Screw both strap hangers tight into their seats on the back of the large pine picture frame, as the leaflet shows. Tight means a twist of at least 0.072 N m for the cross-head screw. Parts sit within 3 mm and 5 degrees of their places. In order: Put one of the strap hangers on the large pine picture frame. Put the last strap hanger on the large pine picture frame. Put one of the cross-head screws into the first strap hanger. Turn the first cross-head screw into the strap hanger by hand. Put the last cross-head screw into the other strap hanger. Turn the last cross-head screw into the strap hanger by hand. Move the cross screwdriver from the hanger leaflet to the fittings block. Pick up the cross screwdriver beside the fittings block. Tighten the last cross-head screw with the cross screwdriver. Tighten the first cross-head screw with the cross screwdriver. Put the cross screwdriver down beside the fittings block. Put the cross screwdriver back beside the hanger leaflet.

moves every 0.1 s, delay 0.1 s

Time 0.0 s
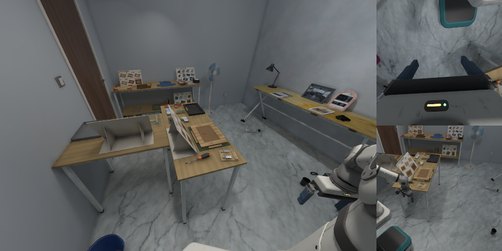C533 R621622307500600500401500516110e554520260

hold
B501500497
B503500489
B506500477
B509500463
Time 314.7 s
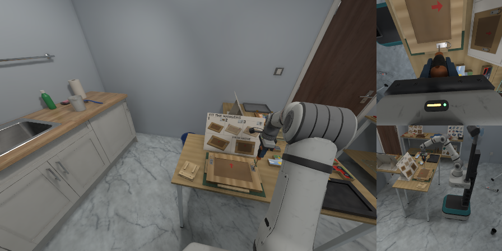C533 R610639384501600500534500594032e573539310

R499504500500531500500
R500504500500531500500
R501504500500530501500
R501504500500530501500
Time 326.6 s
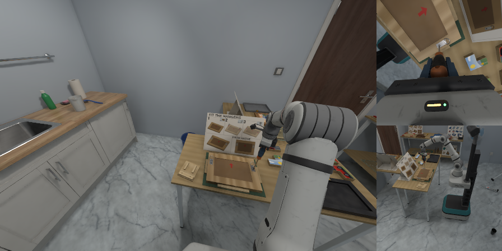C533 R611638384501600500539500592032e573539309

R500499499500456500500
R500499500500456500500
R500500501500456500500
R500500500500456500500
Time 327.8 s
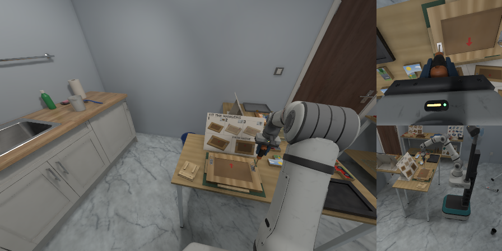C533 R610637385500600501400500505032e573539309

R500500500500456500500
R500500501500456500500
R500499500500465500500
R500500500500482500500
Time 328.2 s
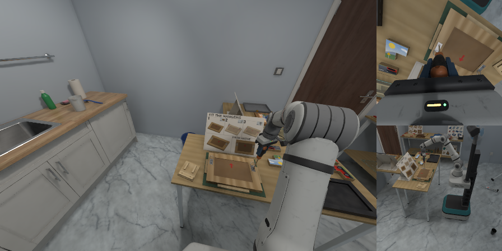C533 R610638384499600501412500452032e573539309

hold
R500499500
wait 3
R500500500
R500502500
hold
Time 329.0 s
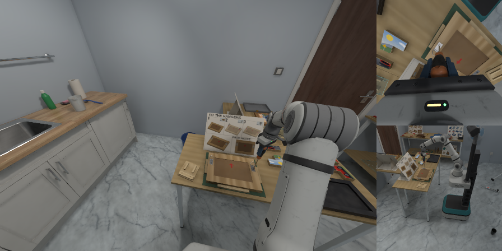C533 R610638385499600501413500451032e573539309

R500502499
R500502499
R500503500
R500503500
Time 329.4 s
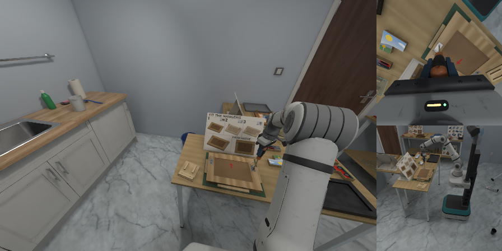C533 R610639385499600501413499451032e574539309

R500503500
hold
hold
hold
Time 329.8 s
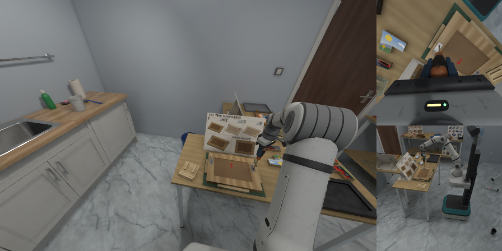C533 R610639385499600501413500451032e574539309

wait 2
R500503500
hold
R500504500
R500504500500506500500
R500504500500516500500
R500504500500525500500
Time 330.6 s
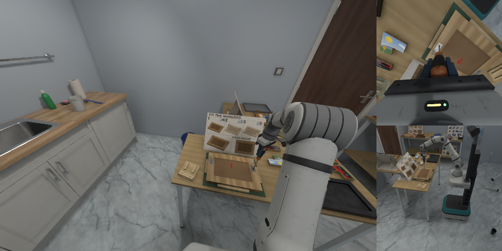C533 R610639385499600501408500460032e574539310

R500504500500528500500
R500504500500528500500
R500504500500528500500
R500504500500528500500
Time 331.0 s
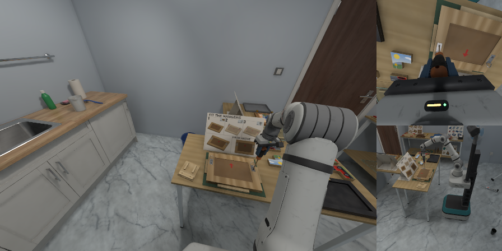C533 R610639385500600501400500499032e574539309

R500504500500528500500
R500504500500528500500
R500504500500528500500
R500505500500528500500
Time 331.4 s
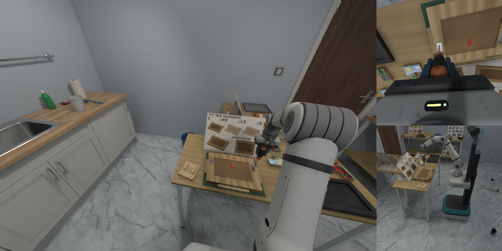C533 R610639385500600501408500538032e573539309

R500504500500528500500
R500504500500528500500
R500504500500528500500
R500504500500528500500
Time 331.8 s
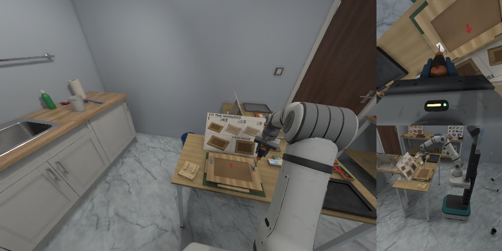C533 R610639385501600501430499571032e573539309

R500504501499528500500
R500504501499528500500
R499504499500528500500
R500504500500528500500
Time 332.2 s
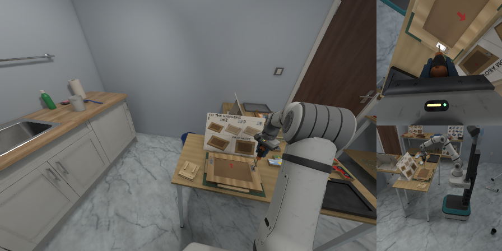C533 R610639385501600500463500593032e573539310

R499504500500528500500
R499504499500528500500
R499505500500528500500
R499504500500528500500
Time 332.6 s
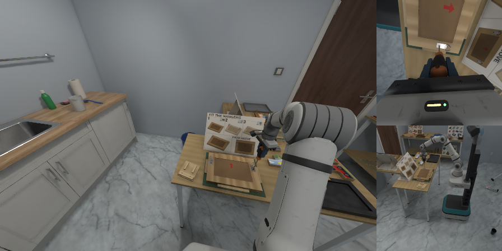C533 R610639385501600500507500600032e573539310

R501504501499528501500
R499504500500528500500
R499504500500529500500
R499504500500528500500
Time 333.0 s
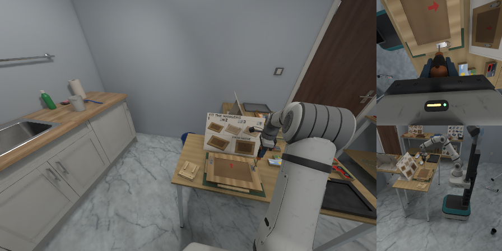C533 R610639385501600499542500591032e573539310

R501504500500528501500
R501505500500528501500
R499504500500528500500
R499504500500528500500
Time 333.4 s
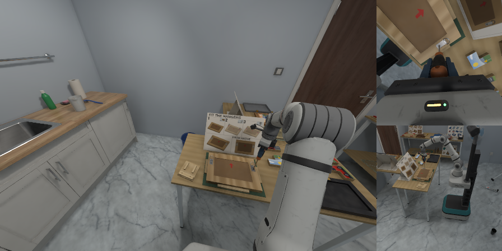C533 R610639384500600499574500568032e573540310

R499505500500528500500
R499502500500521500500
R500499500500509500500
R500499500500499500500
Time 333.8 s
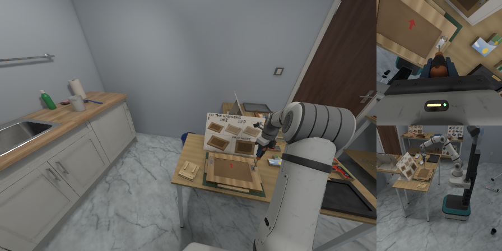C533 R610639384501600499589500545032e573539310

R500499500500496500500
R500499500500496500500
R500498500
R500497499
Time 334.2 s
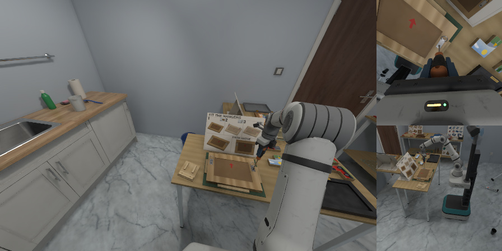C533 R610639384500600499587500549032e573539310

R500497499
R500497500
hold
hold
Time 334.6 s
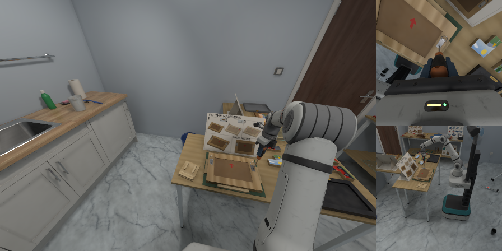C533 R610638384500600499587500549032e573539309

R499500499
hold
R500499500
hold
hold
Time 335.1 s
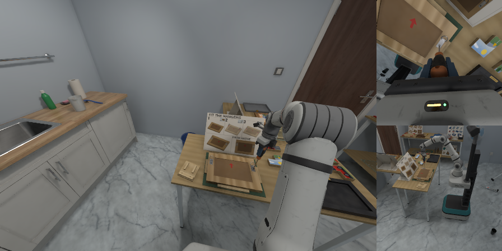C533 R610638384500600499587500549032e573539309

R501500500
R501500500500490500500
R500499500500473500500
R500499500500461500500
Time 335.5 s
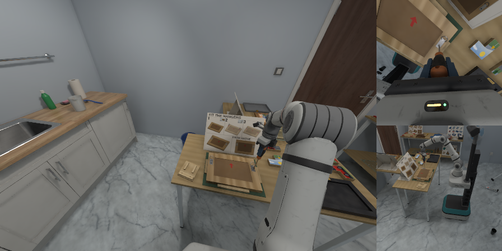C533 R610638384501600499577500563032e573539309

R500499500500457500500
R500500500500456500500
R500500499500456500500
R500500499500456500500
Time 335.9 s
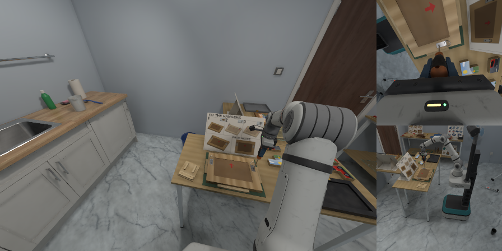C533 R610638384501600500525500597032e573539309

R500499500500456500500
R500499500500456500500
R500499500500456500500
R500500500500456500500
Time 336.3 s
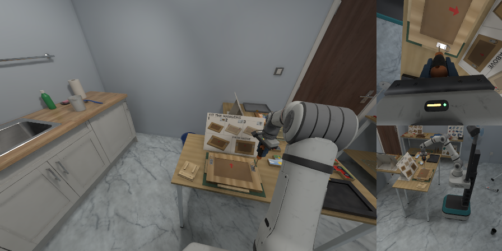C533 R610638384501600500462500593032e573539309

R500500500500456500500
R499500500500456500500
R500499500500456500500
R500499500500455500500
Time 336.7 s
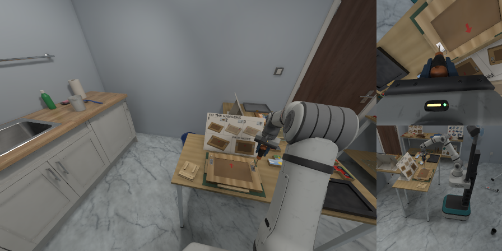C533 R610638385501600501414500552032e573539309

R500499500500455500500
R500500500500456500500
R500500500500456500500
R500500500500456500500
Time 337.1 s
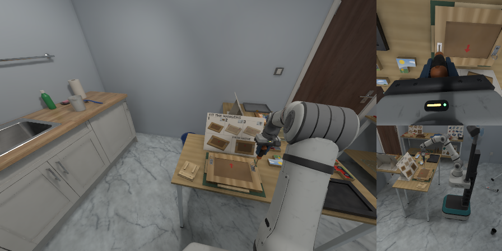C533 R610638385500600501401500490032e573539309

R500499499500456500500
R500499499500465500500
R500499500500482500500
hold
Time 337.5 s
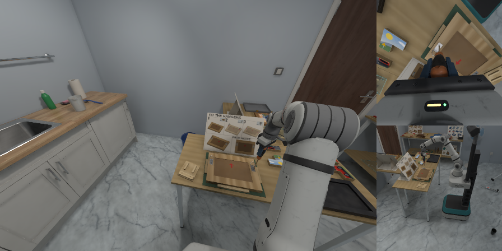C533 R610638384499600501416500445032e573539309

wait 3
R500500500
R500501500
R500502500
R500503500
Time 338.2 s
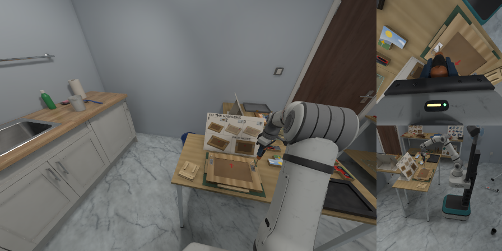C533 R610638384499600501416500445032e573539309

R500503500
R500503499
hold
R500503500
